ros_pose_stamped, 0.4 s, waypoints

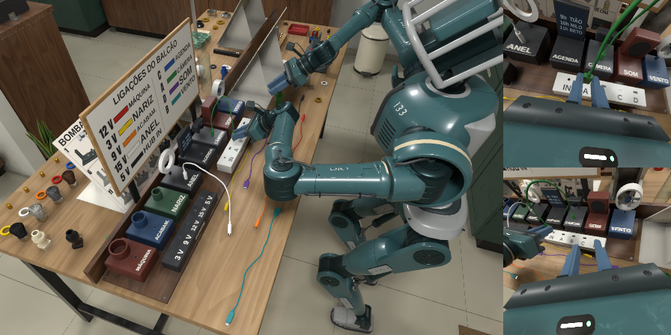R 511 -161 211, 72 33 -61, 41 -91 0, 27. L 577 20 130, 79 0 -61, 0 -100 0, 16. Base. Camera 247 817 886, 22 -64 -73, -94 -33 0
right_pose: {position: {x: 0.5106, y: -0.1615, z: 0.2110}, orientation: {x: -0.876, y: -0.190, z: -0.433, w: 0.093}}
right_gripper: {position: 0.0267}
left_pose: {position: {x: 0.5771, y: 0.0200, z: 0.1300}, orientation: {x: -0.897, y: 0.001, z: -0.443, w: 0.000}}
left_gripper: {position: 0.0157}
base: {forward: 0.0000, left: 0.0000, turn_left: 0.000}

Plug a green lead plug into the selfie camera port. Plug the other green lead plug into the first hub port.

right_pose: {position: {x: 0.5104, y: -0.1638, z: 0.2110}, orientation: {x: -0.876, y: -0.193, z: -0.432, w: 0.095}}
left_pose: {position: {x: 0.5986, y: 0.0110, z: 0.0931}, orientation: {x: -0.897, y: 0.001, z: -0.442, w: -0.001}}
left_gripper: {position: 0.0000}
base: {forward: 0.0000, left: 0.0002, turn_left: 0.000}
